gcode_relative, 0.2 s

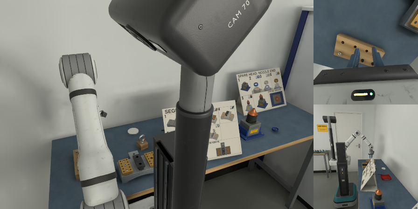R 33 -541 118, 0 -1 -100, -42 91 0, 31. Base. Camera 79 369 806, -36 -81 -47, -91 41 0

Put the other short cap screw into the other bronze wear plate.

G91 G1 X3.8 Y-4.4 Z-1.2 A0.0 B0.0 C7.8 S31.4
